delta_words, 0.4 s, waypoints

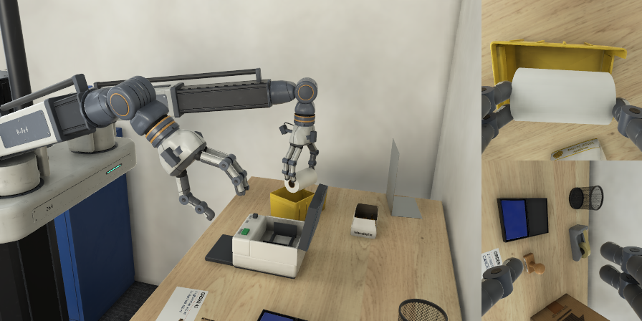R -30 349 751, 67 71 -23, 67 -71 -23, 70, tips 0 -44 145, 12 43 147, -12 43 147. L 181 499 1266, -1 100 0, 70 0 71, 85, tips 0 52 146, 12 -49 147, -12 -50 147. Camera 632, 0 34 94, 100 0 0

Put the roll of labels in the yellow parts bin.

R right 0 open 1t500500500i500500500m500500500 L down 28 near 1 close 15t500480499i500515499m500515499
